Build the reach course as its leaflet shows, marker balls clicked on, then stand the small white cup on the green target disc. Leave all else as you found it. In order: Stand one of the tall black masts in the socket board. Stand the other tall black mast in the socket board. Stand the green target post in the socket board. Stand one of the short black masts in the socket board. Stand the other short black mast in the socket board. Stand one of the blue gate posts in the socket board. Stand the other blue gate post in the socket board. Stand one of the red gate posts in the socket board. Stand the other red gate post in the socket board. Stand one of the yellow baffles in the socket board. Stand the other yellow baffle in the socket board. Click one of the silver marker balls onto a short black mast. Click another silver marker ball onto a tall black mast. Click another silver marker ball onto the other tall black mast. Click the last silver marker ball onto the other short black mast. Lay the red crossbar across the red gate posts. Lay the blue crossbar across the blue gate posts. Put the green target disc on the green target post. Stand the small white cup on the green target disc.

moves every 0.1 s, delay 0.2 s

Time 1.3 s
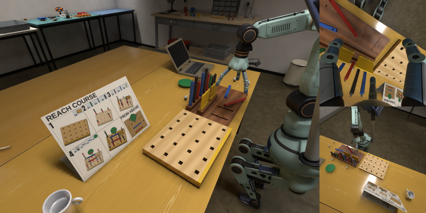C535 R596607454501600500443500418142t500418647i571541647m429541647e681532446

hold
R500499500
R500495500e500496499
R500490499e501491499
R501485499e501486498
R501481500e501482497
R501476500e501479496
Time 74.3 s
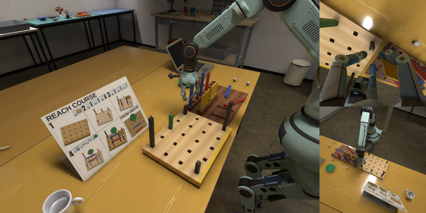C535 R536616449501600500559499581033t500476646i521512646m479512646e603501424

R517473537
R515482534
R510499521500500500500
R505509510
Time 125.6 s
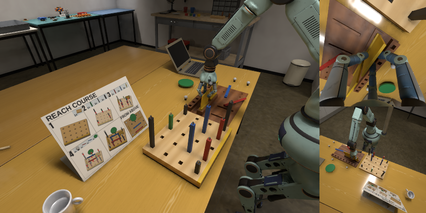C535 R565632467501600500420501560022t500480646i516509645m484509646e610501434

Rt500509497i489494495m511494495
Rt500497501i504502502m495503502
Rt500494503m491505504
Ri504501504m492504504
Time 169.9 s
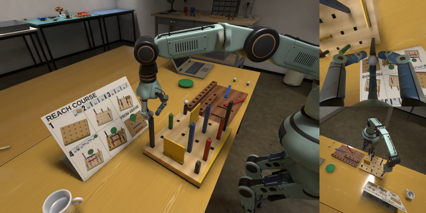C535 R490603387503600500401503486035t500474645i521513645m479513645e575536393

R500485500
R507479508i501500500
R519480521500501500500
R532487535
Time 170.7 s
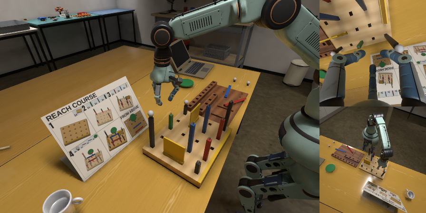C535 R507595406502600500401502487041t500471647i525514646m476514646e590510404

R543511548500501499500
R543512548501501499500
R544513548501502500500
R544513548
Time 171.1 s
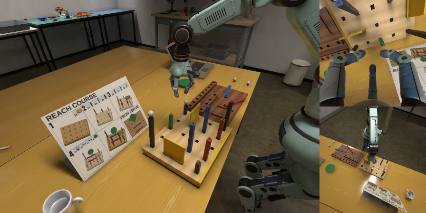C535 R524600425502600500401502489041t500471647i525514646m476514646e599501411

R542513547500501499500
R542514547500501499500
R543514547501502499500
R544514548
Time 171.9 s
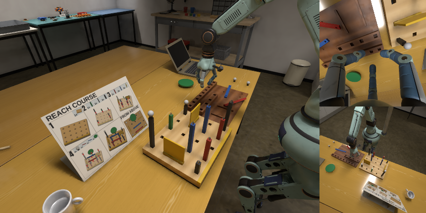C535 R562612468501600500400501494041t500471647i525514646m476514646e615493428

R543515549500502500500
R543514548
R543514548501501499500
R543515547501501499500
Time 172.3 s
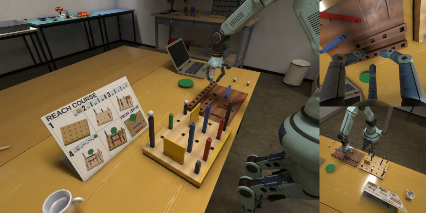C535 R581618489500600499400500496041t500471647i525514646m476514646e620496439

R543515547501502500500
R543515547
R543515548501501500500
R543515548501502499500
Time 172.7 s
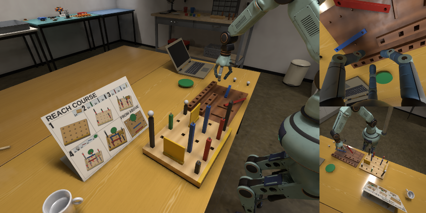C535 R602626513500600499400500499041t500471647i525514646m476514646e628504455

R543516547
R543516547501501500500
R543516548501501500500
R543516548501502500500
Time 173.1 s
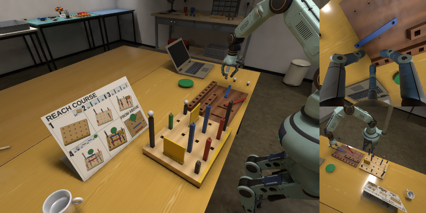C535 R619632531500600499400500500041t500471647i525514646m476514646e633512465

R542517548
R541518545501501500500
R537518541501501500500
R527517531501501500500
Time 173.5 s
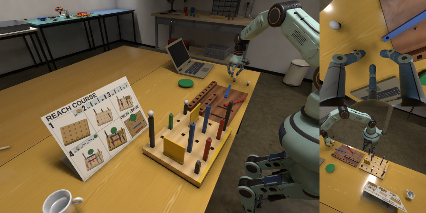C535 R640640555500600499400500503041t500471647i525514646m476514646e646533481

R516518518
R506514508
R501506503
hold
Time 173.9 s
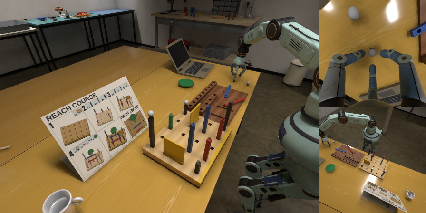C535 R648647564499600499400500503041t500471647i525514646m476514646e651545486

hold
hold
hold
R499508499
R499516499
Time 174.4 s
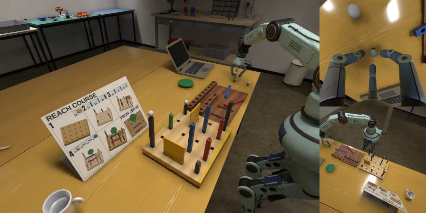C535 R648647565500600500400500504041t500471647i525514646m476514646e652547486

R499517500
R500514500
R500509499
R500503500
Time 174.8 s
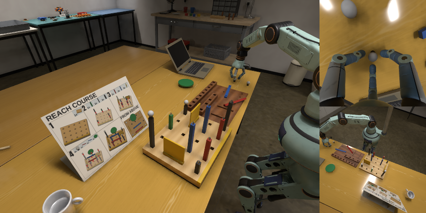C535 R647653564500600500400500503041t500471647i525514646m476514646e651550487

hold
hold
Rt500506500i496497500m505497500
Rt500512500i490494500m510494500
Rt500512500m510494500
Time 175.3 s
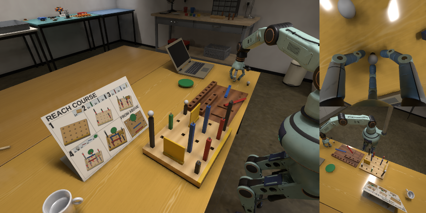C535 R647655564500600500400500504041t500472647i525514646m476514646e652552487

Rt500505500i494497500m504497500
Rt500503500i496498500m504498500
Rt500504498i495497498m506497497
Rt500509496i490494495m511494494
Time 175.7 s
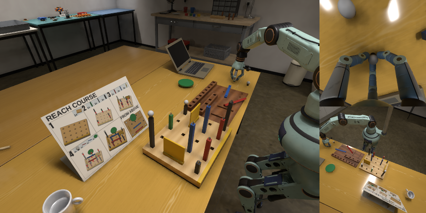C535 R647655564500600500400500504021t500482647i517510647m483509647e652552487

Rt500512494i486492492m515492492
R500499500t500510495m513493493
R499491499t500511495m514492493
R498482495m514492492
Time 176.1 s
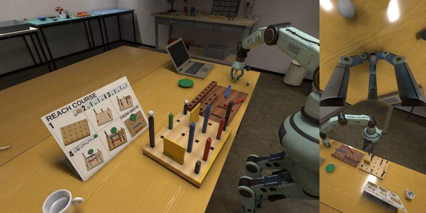C535 R647655564500600500400500504018t500484646i516509646m485509646e652552487

R492477481500501500500
R485476467
R480477459
R479479457
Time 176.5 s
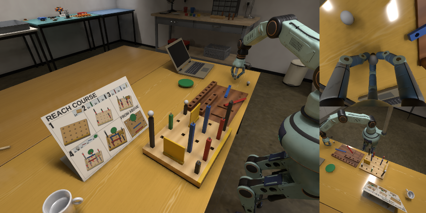C535 R645647559500600500400500504018t500484646i516509646m485509646e650542485

R480480456499501500500
R479481455
R479482455
R479482455499501499500
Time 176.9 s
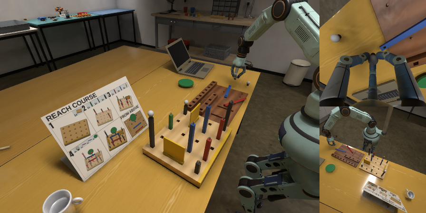C535 R635637537500600501400500505018t500484646i516509646m485509646e642516472

R479482456
R479482456
R479483456
R478483455499501500500
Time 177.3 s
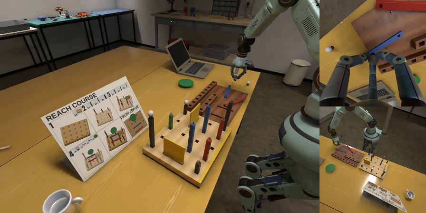C535 R627629517501600501400501506018t500484646i516509646m485509646e638502458

R479483456
R479483456
R479483455
R479483455499501500500
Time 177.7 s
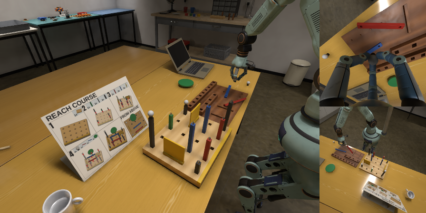C535 R619622500501600501400501507018t500484646i516509646m485509646e635494447

R478483455
R478484456
R479484456
R479484455499501501500
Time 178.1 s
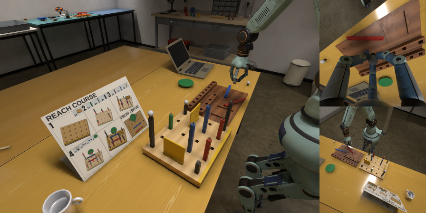C535 R609614477501600501400501508018t500484646i516509646m485509646e635484428

R478483454
R478483454i486492492m513492493
R479484455498501500500
R478484455
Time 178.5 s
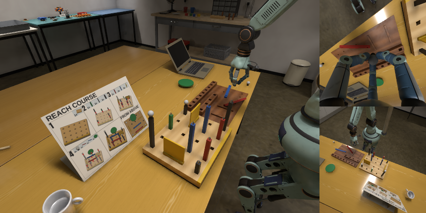C535 R601607460501600501400501509018t500484646i516509646m485509646e638479418

R478484455
R478484455
R478484454499501500500
R478485454
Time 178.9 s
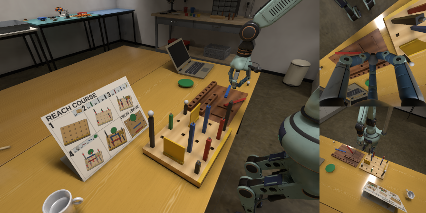C535 R592600440501600501401501510018t500484646i515508646m485508646e644476409

R478487455
R479490458
R485499470
R491508484
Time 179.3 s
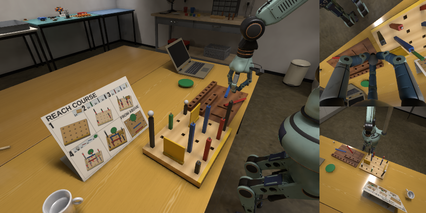C535 R582594418501600501401501511018t500484646i515508646m485508646e647475405

R496507493
R498502498
hold
R500500501499501500500
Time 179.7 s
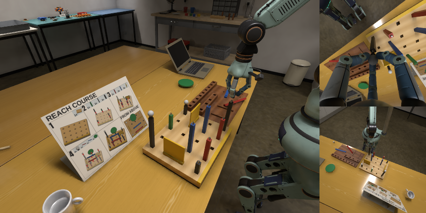C535 R580596413501600500401501511018t500484646i515508646m485508646e644476405

hold
hold
hold
R500501500
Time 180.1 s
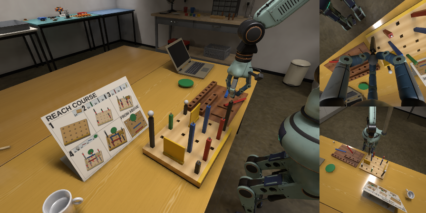C535 R580596413501600500401501512018t500484646i515508646m485508646e644476405

R500503500501499501500
R500505500
R500505500
R500505501
R500505500
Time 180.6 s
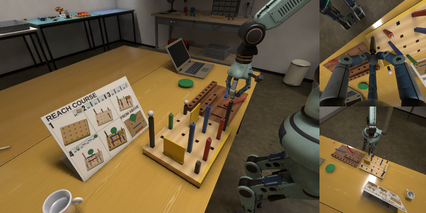C535 R580597413501600500401501511018t500484646i515508646m485508646e644476405

R500505500
R500505500
R500505500
R500505500
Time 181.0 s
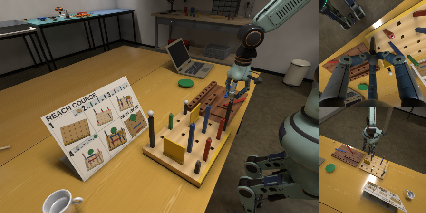C535 R580600414501600500401501511018t500484646i515508646m485508646e642476405

R500505500
R500505500
R500505500
R500505500
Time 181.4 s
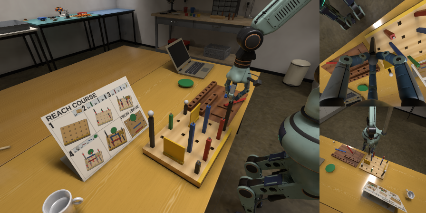C535 R580602413501600500401501511018t500484646i515508646m485508646e640477406

R500505500
R500499500
Ri488493494
R500500500
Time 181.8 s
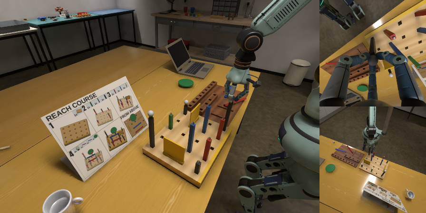C535 R580603414500600500401500511017t500484646i515508645m485508646e639477406

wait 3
Rt500506497i493496497m508496497
Rt500501500i499500500m501500500
Rt500498500i502501500m498501500
Rt500496500i503502500m497502500
Rt500490500i508505500m492504500
Rt500489500i509506501m491505500
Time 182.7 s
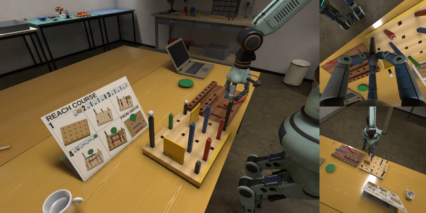C535 R580602414501600500401500511020t500482647i516509646m484509647e640477406

Rt500492500i506504501m494504500
Rt500497500
hold
hold
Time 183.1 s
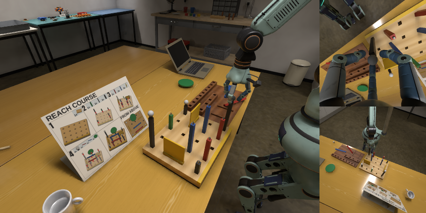C535 R580603414501600500401501511040t500471647i524514646m476513646e640477406

R500496500
R500486500
R505479506
R514478518
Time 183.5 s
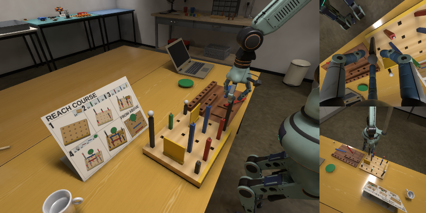C535 R580601414501600500401501511041t500471647i525514647m475514646e640477406

R521484531
R526495539
R528503543
R529507544501499500500
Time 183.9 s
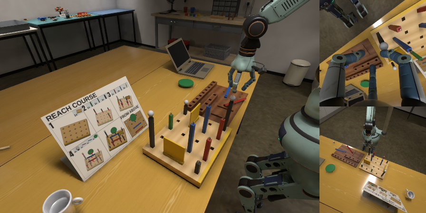C535 R587593423500600500401500511041t500471647i525514647m475514646e650474404

R529509544
R529510544501499499500
R529511544
R529512543
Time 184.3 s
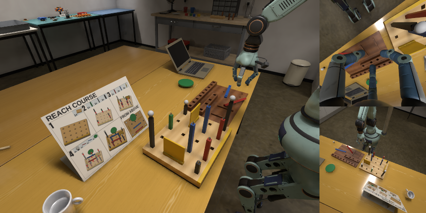C535 R599596442499600499400499510041t500471647i525514647m475514646e651474404

R529512543502499499500
R529512544
R529513544
R529513544
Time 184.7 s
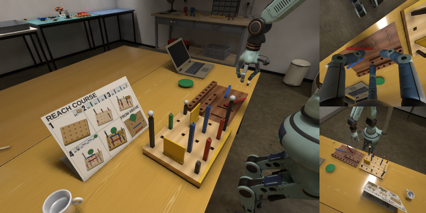C535 R613602464500600500400500508041t500471647i525514647m475514646e645476412

R529513543501499499500
R529514543
R529515543
R528515543
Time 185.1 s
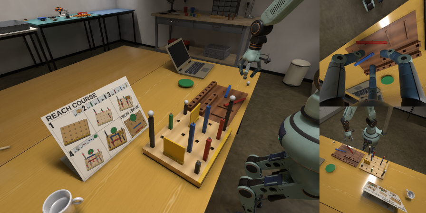C535 R624606481500600500400500508041t500471647i525514647m475514646e643479422

R529515543501499499500
R529515543
R528516542
R528517542501499500500
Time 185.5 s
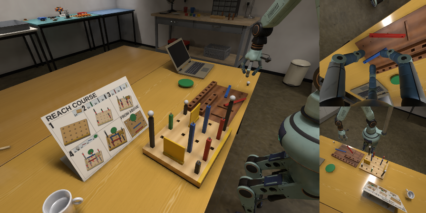C535 R636613500500600500400500507041t500471647i525514647m475514646e644486438

R528518543
R528519542
R527520541
R527522541501499499500
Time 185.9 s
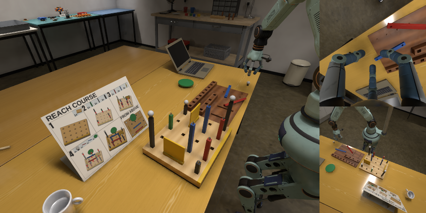C535 R650621520499600500400499506041t500471647i525514647m475514646e649498457

R527524540
R526526539
R523529535
R520534531
